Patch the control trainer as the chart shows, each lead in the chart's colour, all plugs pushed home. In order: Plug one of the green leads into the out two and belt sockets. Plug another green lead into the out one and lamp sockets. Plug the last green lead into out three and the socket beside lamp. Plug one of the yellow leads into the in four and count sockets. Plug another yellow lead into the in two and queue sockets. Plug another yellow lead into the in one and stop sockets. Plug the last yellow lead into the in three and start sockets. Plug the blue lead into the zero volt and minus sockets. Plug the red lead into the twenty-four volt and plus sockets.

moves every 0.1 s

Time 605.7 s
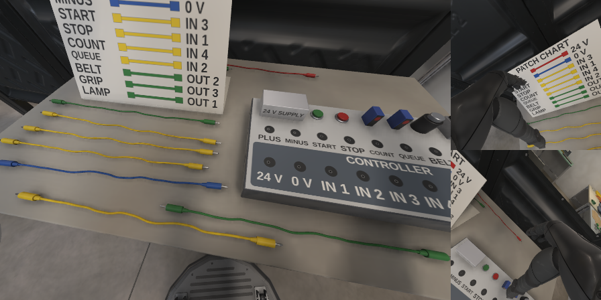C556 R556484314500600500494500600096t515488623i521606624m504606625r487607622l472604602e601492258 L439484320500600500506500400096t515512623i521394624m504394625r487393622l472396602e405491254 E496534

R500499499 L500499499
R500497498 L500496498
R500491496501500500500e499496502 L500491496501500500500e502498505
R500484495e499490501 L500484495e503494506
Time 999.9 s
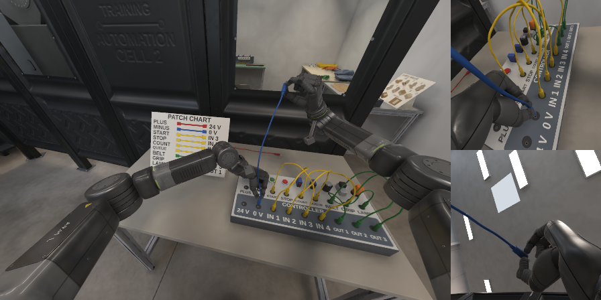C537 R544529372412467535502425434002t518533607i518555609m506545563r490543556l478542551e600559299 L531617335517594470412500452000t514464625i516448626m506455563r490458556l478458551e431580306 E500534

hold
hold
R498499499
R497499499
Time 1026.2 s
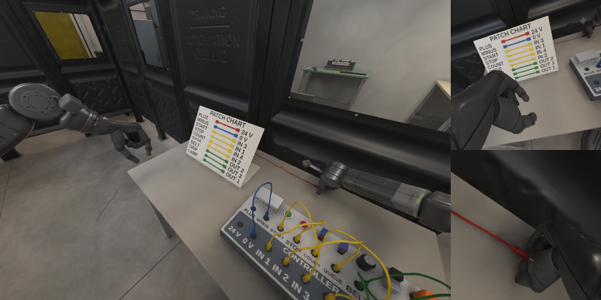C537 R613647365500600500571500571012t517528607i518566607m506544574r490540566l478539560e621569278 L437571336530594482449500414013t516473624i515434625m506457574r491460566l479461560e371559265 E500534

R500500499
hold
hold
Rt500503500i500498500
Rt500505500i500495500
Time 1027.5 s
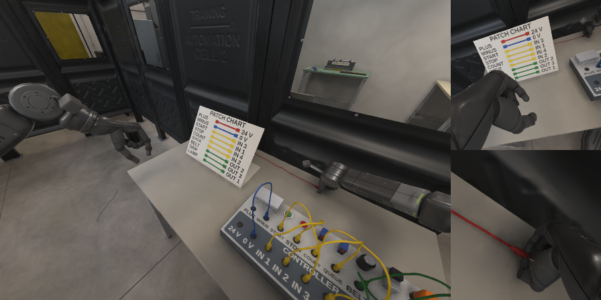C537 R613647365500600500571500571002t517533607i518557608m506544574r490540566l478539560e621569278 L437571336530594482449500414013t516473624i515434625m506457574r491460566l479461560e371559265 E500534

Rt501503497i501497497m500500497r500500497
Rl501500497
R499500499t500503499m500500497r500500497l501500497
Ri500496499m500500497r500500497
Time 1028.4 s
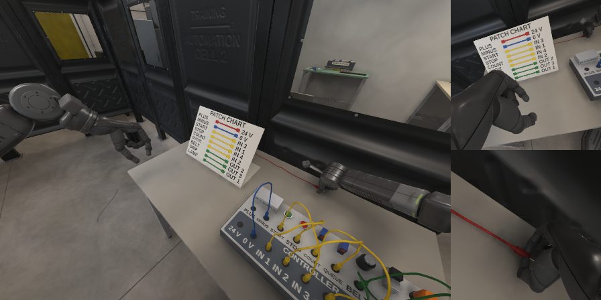C537 R613647365500600500571500571001t518534606i519557608m507544566r491541559l479540554e621569278 L437571336530594482449500414013t516473624i515434625m506457574r491460566l479461560e371559265 E500534

hold
Rm500501499r499501499l500501499
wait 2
R500497499t500506497i501493496 L500499499501502500500t500503500i500497500
R500494499t501511495i502488493 L500499499501503499500
R500490499t502514493i503486491m500500499r500501499 L500499499500501500500
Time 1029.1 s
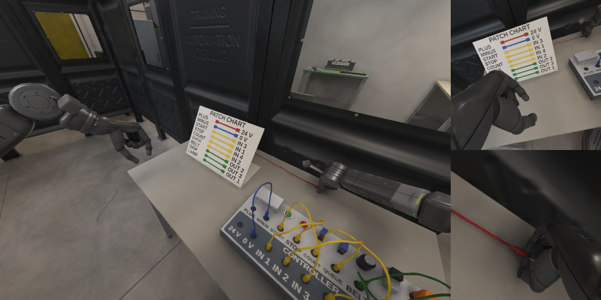C537 R613647365500600500571500571001t518535606i519556608m507545565r490542558l478541552e622569278 L437571336530594482447501415015t515475624i515432625m506457574r491460566l479461560e371559265 E500534

R500487499t502515493i503485491l500501499 L500499499499498500500
R500484499r500501498
R500481499m500500499
R500478500i503485490l500500499
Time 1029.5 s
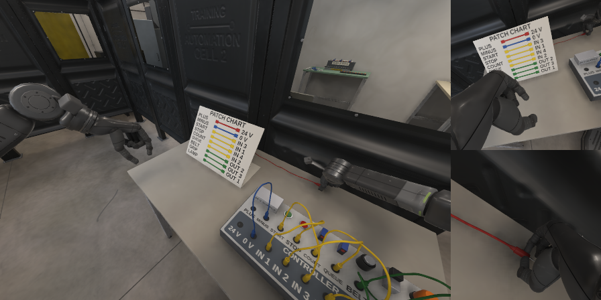C537 R613641365500600500571500571000t518535606i518556608m507545564r490543556l478542552e623567277 L437571336530594482449500414017t515476624i515431625m506457574r491460566l479461560e371559265 E500534

R502475500500498500500
R504470502502491500500
R507466504503482500500
R508462506507476501500
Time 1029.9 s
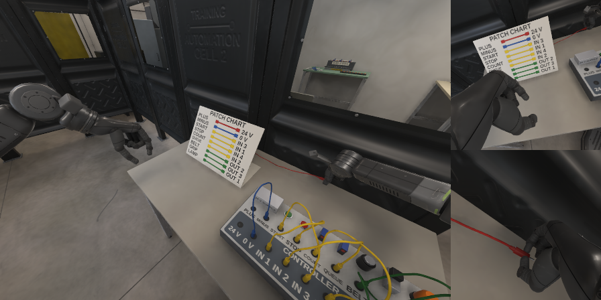C537 R614633366500600501566499576000t518535606i519556608m507545563r490543556l478542551e626564273 L437571336530594482449500414017t515476624i515431625m506457574r491460566l479461560e371559265 E500534

R509461506510473500500e516487472
R507461506514474499500e515489471
R507461506518476498500e514492470
R506461505521479497500e512496471
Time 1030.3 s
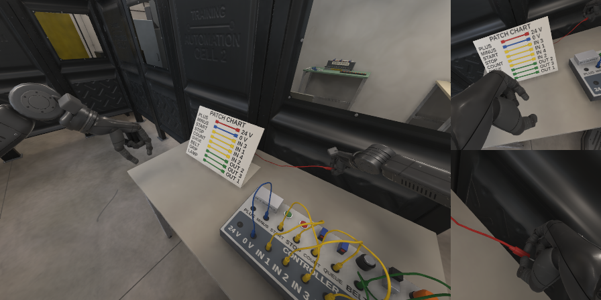C537 R617616370498598518533483593000t518535606i519556608m507545563r490543556l478542551e631559263 L437571336530594482449500414017t515476624i515431625m506457574r491460566l479461560e371559265 E500534

R506460504523481497500e511496470
R505460504525483497500
R506461504526485497500
R505460504527486497500
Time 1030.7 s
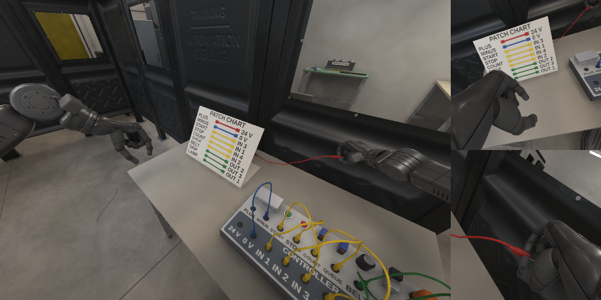C537 R620601373495588548510453588000t518535606i519556608m507545563r490543556l478542551e635559253 L437571336530594482449500414017t515476624i515431625m506457574r491460566l479461560e371559266 E500534

R505459504526486497500
R504461503525487497500
R504463503523488497500
R504465502523488497500
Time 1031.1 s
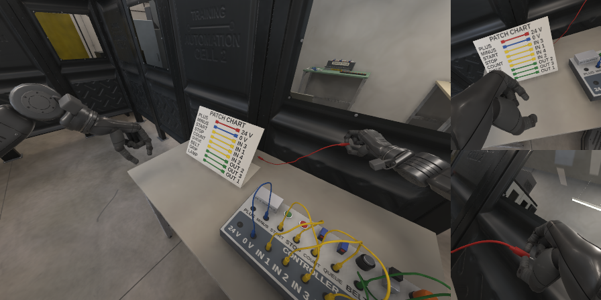C537 R621586375487568572493427568000t518535606i519556608m507545563r490543556l478542551e636561248 L437571336530594482449500414017t515476624i515431625m506457574r491460566l479461560e371559266 E500534

R505460503526488497500
R504458503527488497500e497512509
R504457503528488497500
R504459503527488497500
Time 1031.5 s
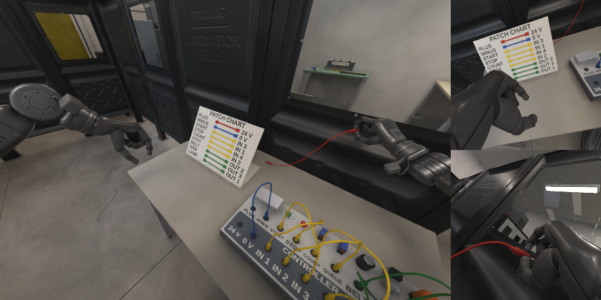C537 R622569377477541588481409537000t518535606i519556608m507545563r490543556l478542551e635565251 L437571336530594482449500414017t515476624i515431625m506457574r491460566l479461560e371559266 E500534

R504461502527488496500
R502462502527488497500
R500462501528488498500
R498464500527491500500
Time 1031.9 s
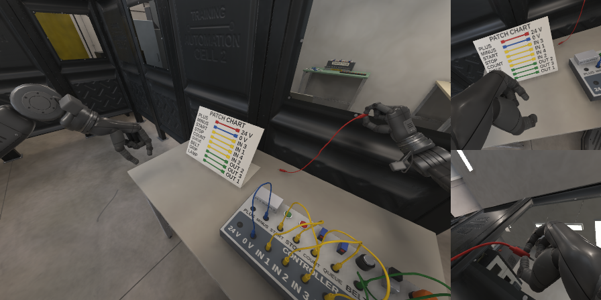C537 R623553378463509593474403499000t518535606i519556608m507545563r490543556l478542551e630570262 L437571336530594482449500414017t515476624i515431625m506457574r491460566l479461560e371559265 E500534

R498468498527495502500
R499474496524501506500
R500479494519508511500
R500484493514513513500
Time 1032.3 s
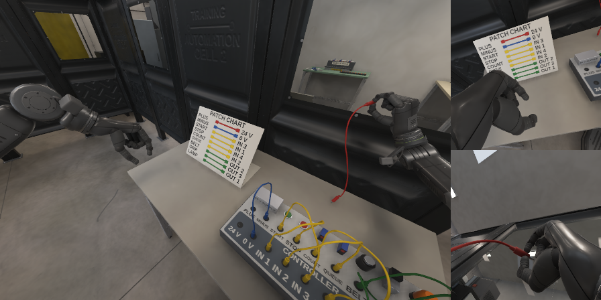C537 R623542377464477590481407469000t518535606i519556608m507545563r490543556l478542551e625574270 L437571336530594482449500414017t515476624i515431625m506457574r491460566l479461560e371559265 E500534

R500486493510514512500
R500487495506511509500
R500487497i503484489e503500495
R499487499501502502500e502496498
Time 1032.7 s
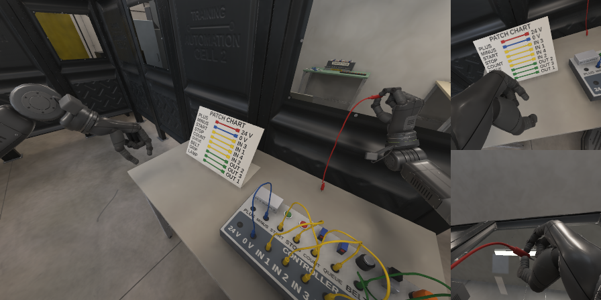C537 R624537376481465592487408463000t518535606i519556608m507545563r490543556l478542551e626578267 L437571336530594482449500414017t515476624i515431625m506457574r491460566l479461560e371559265 E500534

R499488499e502494499
R497486498501499499500
R494482498501497498500
R490477498501495498500
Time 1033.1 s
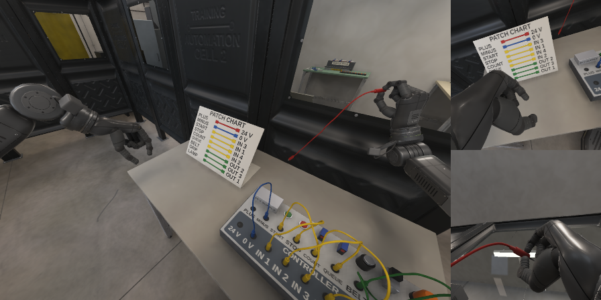C537 R623532376480464591487409461000t518535606i519556608m507545563r490543556l478542551e627576267 L437571336530594482449500414017t515476624i515431625m506457574r491460566l479461560e371559265 E500534

R487474498501494498500
R484473497502493497500
R481474496502492497500
R475475495502491496500
